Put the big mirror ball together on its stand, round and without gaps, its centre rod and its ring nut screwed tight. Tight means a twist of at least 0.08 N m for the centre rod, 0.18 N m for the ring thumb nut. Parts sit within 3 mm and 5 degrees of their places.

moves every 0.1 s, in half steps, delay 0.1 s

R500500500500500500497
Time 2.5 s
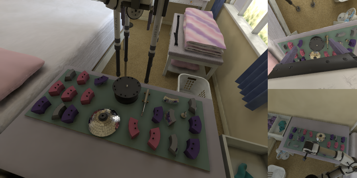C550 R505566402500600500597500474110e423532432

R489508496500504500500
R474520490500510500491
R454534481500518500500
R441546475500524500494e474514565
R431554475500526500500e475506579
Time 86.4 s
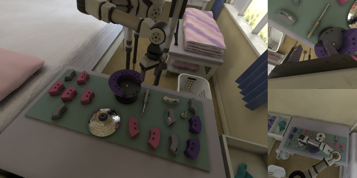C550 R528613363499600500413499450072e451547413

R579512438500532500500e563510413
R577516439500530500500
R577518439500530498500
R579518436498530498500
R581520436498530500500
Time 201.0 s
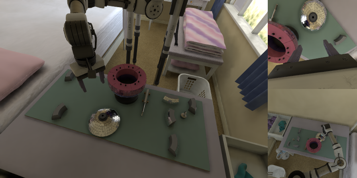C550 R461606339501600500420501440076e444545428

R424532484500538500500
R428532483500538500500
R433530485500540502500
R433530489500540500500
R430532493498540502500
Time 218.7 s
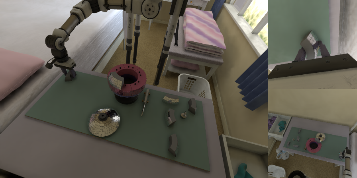C550 R406648395500600500403500525041e440566475

hold
R500500500500500500497
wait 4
R500494502
R500484502
R500466502
R502450502
R506432499e502472512
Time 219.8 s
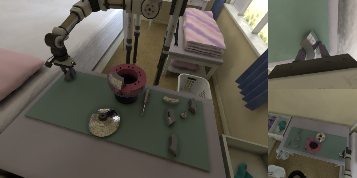C550 R406645395500600500403500525041e440564476

R513420496
R534424486
R554436481
R567446475
R570448470
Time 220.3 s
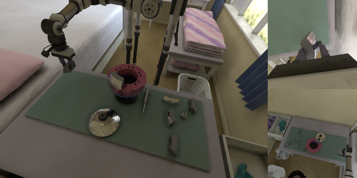C550 R412627393500600500403500525041e441555478

R574448470
R576448469
R576450471
R574452472
R574452472
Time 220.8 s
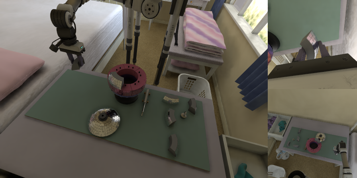C550 R431614386500600500403500525041e441547475

R576452469
R578454471
R579456473500498498500
R581466473
R582480470
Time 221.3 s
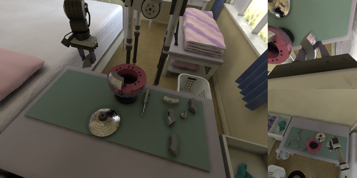C550 R450602378500600500403500525041e441540468

R586496470
R585506472
R569510478
R550510484
R533510489
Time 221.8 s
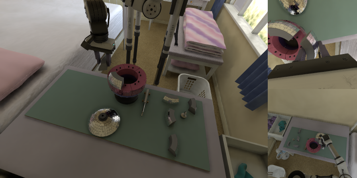C550 R470601372500600500403500525041e441536457

R525512490
R523512492
R521510494500500498500
R517506495
R512504496
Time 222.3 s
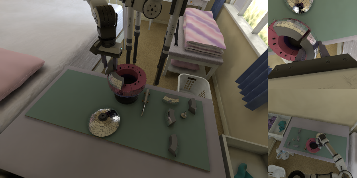C550 R477604369501600500403501525041e441537452

R508504497
R506506497
R504506497
R502506500
R498506502
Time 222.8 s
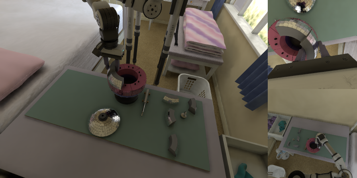C550 R479605368501600500403501525041e441538450

R498506502
hold
hold
R500500500
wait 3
R502502500500502502500
hold
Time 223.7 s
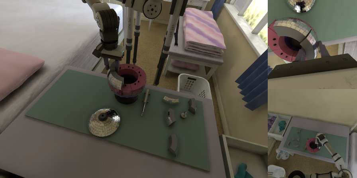C550 R479606368502600500403502525041e441538450

R502502502
R500502502
R500504500
R500506500
R500506500e498512500
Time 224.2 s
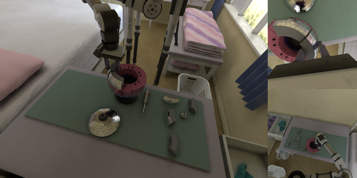C550 R480607369501600500403501526041e441538450

R500506500
R500506500
R500506500
R500506500
hold
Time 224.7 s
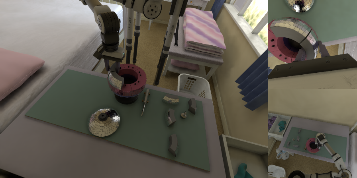C550 R479609369501600500403501526041e440540450

R500502500
R500502500
R500504500
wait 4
R500500500
hold
hold
hold
R500500500500500500527
hold
hold
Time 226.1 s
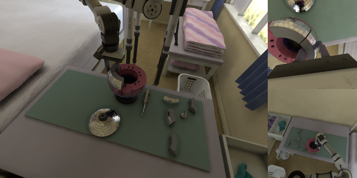C550 R479609369501600500403501526041e440540450

hold
hold
hold
R500498500
R502492500
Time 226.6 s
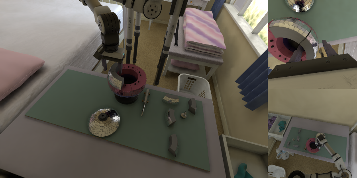C550 R479609369500600500403500526068e440540450

R504484499
R502474500
R500468500
R498462500
R500462500
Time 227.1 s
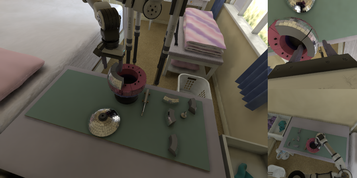C550 R480604369500600500403500526068e441538450

R500464498
R500472498
R500484498
hold
hold
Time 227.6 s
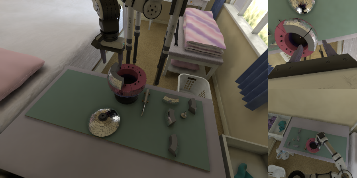C550 R480597368500600500403500525068e442534451

R520500489500498500500
R543498477500496500500
R569498464500494500500
R582496458500492500500
R592496454500492500500
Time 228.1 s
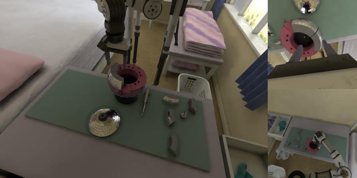C550 R487596364500600500403500523068e443533443

R592496453500492500503
R591496451500492500500
R589494447500492500500
R591494447500492500500
R593498446500492498497
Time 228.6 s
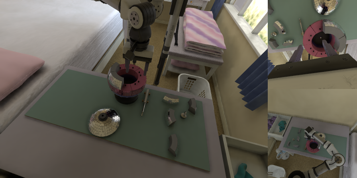C550 R510595352500600500401500516071e451530420

R589514449498492498500
R581534452498494500500
R574554457500494500500
R570564460500496500497e546542432
R569570462498496498500
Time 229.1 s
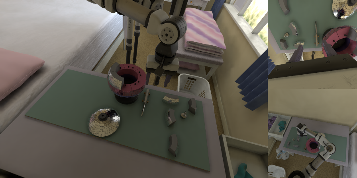C550 R531601339500600501401500510068e464533399

R569570462498496500500
R568570460498496500500
R565572461500496500500
R555578467500496498500
R542580473
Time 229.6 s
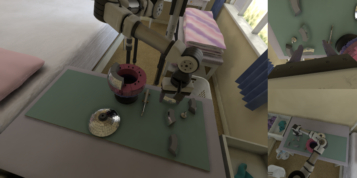C550 R548619330500600501400500507067e477544383

R524570486498498500500
R512554496
R502536500
R500526500
R498526498
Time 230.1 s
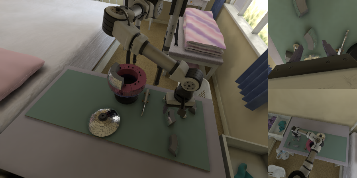C550 R555634326500600500400500505067e484553378

R500530498
R502530500
R502528500500500500497
R500528500
R500528500
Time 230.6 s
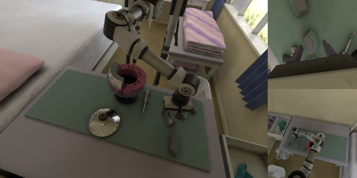C550 R555641326500600500400500505067e485557377

R500524502500500498497
R500518502
R498514500500500500497
R500510500
R500506500500500500497
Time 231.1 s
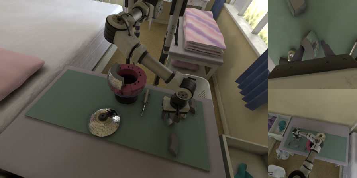C550 R555647326501600500400501505059e485560377

hold
R500500500500500500497
hold
R500500500500500500497
hold
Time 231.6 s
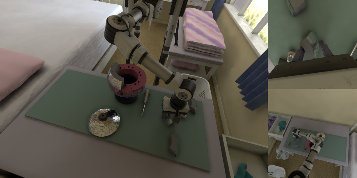C550 R555648326501600500400501505053e485560377

R500500500500500500497
hold
R500500500500500500497
hold
R500500500500500500497
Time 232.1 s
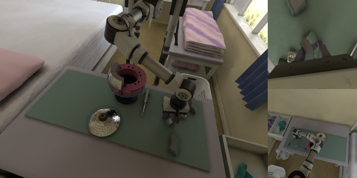C550 R555648326501600500400501505044e485560377

hold
R500500500500500500497
hold
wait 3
R500494500
R500484500
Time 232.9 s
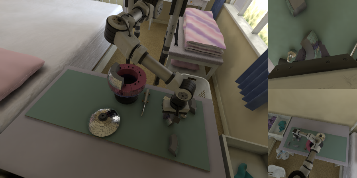C550 R555647326501600500400501505041e485560377

R500464502
R498446502500500500497
R496422501
R494406503500502500500
R485400517500510500500
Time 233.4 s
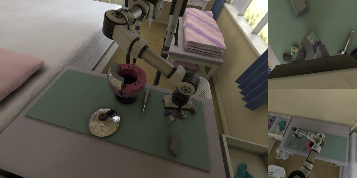C550 R554637326501600500400501505040e483554378

R470404529500518500500
R463408536500522500500
R461412537500522500500
R464412538502522500500
R462412541502520502500
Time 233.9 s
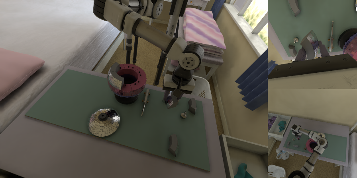C550 R548613333501600499402501519040e475540386

R456418542502522500500
R449428547502524500500e455466558
R442450556502530500500e443498560
R437470563500536500500e440510565
R434490568500540500500e440504577
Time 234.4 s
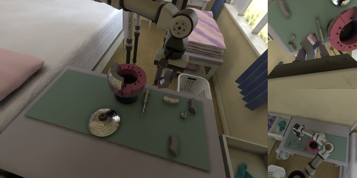C550 R536594345501600500408501539040e464530400

R430496570500540500500e445492586
R427502573502540500500
R425502571502540500500
R425504571502540500500
R428500569500540500500
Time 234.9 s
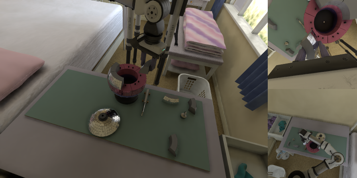C550 R518593362501600499427501568040e450529422

R428498569500538500500
R428498569502538500500
R428500567502540500500
R431502564502540500500e494506608
R440516556500534502500e497514594
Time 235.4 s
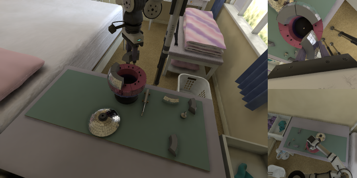C550 R500593380501600499454501589040e443528451

R452532542500526502500
R473542521502516500500
R494540499
R506530487
R509520480
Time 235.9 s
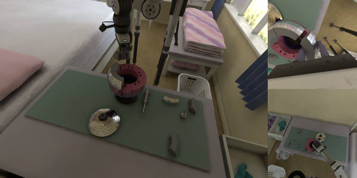C550 R490600388501600499473501596040e443532465

R509512480
R507508481
R504504485
R504504489
R503504491
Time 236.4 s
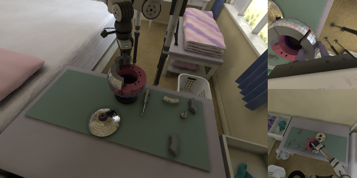C550 R492604384501600500473501596040e442533458

R503506493
R501506496
R500506498
hold
R500504500
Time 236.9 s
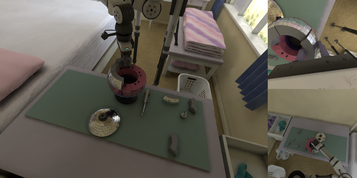C550 R493605382501600500473501596040e442534456

hold
hold
hold
R500500498
R501502496
R501504496
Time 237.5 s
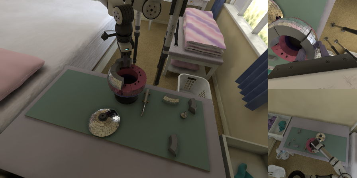C550 R493605382501600500473501596040e442534456

R502504498
R502504500
R500504500
R500504500
R500504500
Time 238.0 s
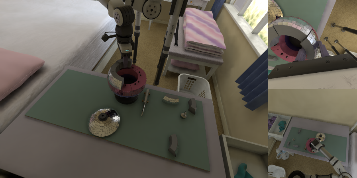C550 R493607382501600500473501596040e442534455

R500504500
R500506500
R500506500
R500506500
R500506500
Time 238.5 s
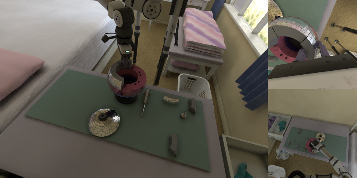C550 R493608382501600500473501596040e441535455

hold
R500502500498500502500
R500502500
hold
R500504500
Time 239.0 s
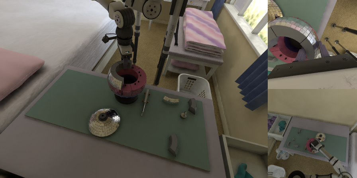C550 R493609382500600499473501596040e441535455

hold
hold
R500504500
hold
hold
R500500500
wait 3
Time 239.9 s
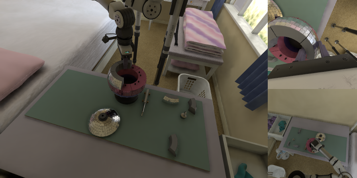C550 R493609382500600499473501596040e441535455

R500500500500500500528
hold
hold
hold
hold
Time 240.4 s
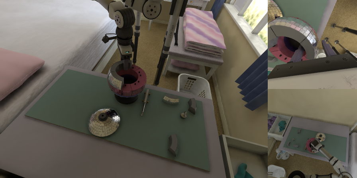C550 R493609382500600499473501596068e441535455

hold
R500498500
R500492500
R500484502
R500476502
R500468500
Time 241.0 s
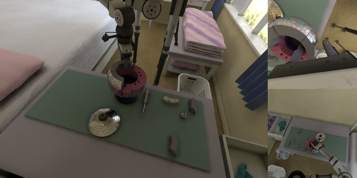C550 R493607382500600499473501596068e442534455

R499462496
R499462496
R500466498
R502472500
hold
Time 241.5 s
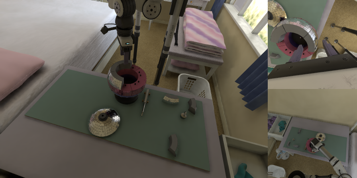C550 R493598381500600499473501596068e443530457

R500496500
hold
hold
R523496492500492500500
R550494484500484498504
R581494475502476500500
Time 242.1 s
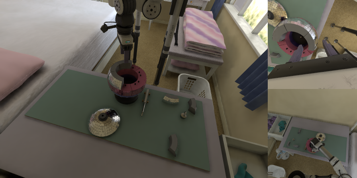C550 R494596381500600499471501596068e443529456

R598498470502470500500e513500394
R608496466500466500500e514528376
R606496464500466498500e522534377
R603496461500466498500e537516380
R601502459500468500500e550500386
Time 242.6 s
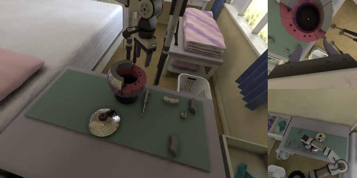C550 R518595373500600500448500585072e447532429

R601514461500468500500e557502389
R599528463500470500500e562510395
R596540466500472498500
R592546469500474498500
R590546465500476498500
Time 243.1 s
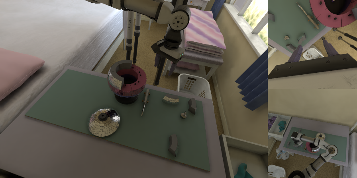C550 R543600364500600501427500568072e461533402

R587546463500476500500
R587548463500474500500
R588550467498474498500
R590552469498476498500
R592550469498476500500
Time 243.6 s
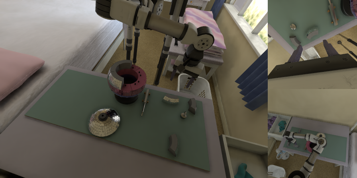C550 R565612355500600501414500550072e480540382

R594546468500474500500
R592544471500474498500
R585552472500476498500
R573562474498480498500
R542560483
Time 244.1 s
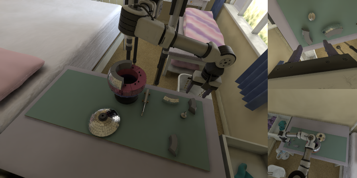C550 R588624347500600502405500530072e502549370

R515548493
R497534496
R496526499500500500500
R496526499
R498526500
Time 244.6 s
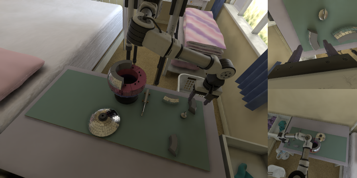C550 R593636345500600501403500526072e509556368

R498528502e496524499
R496530503500500500497e498524500
R498532502
R502530500
R504524499500500500497
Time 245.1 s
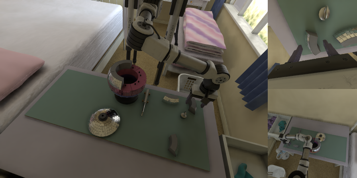C550 R593643346500600501403500526070e509561368

R502520498
R500514500500500498497
R500510502
R500504502500500500497
hold
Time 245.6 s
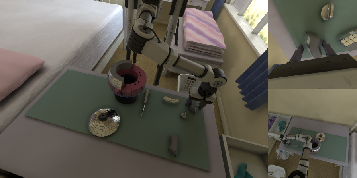C550 R593648345501600501403501526064e509563368

R500500500500500500497
hold
R500500500500500500497
hold
R500500500500500500497
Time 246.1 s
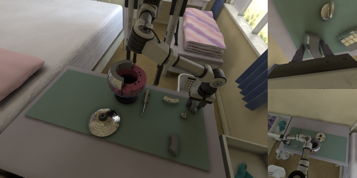C550 R593648346501600501403500526055e509563368

hold
R500500500500500500497
hold
R500500500500500500497
hold
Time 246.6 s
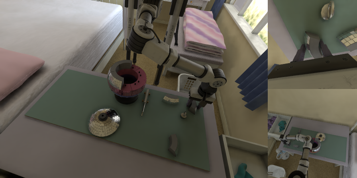C550 R593648346501600501403500526049e510563368

R500500500500500500497
hold
R500500500500500500497
hold
R500500500500500500497
